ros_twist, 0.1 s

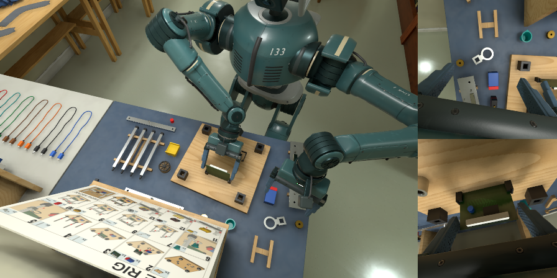R 447 47 80, 64 10 -76, -16 99 0, 99. L 454 280 182, 26 -1 -97, -1 -100 1, 108. Base. Camera 697 226 805, -40 -33 -86, -55 83 -6

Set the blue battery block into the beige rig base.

right_twist: {linear: {x: -0.066, y: -0.011, z: 0.070}, angular: {x: -0.05, y: 0.07, z: 0.00}}
right_gripper: {position: 0.099}
left_twist: {linear: {x: -0.046, y: -0.022, z: -0.080}, angular: {x: 0.00, y: 0.00, z: 0.17}}
left_gripper: {position: 0.068}
cmd_vel: {linear: {x: 0.000, y: 0.000}, angular: {z: 0.00}}
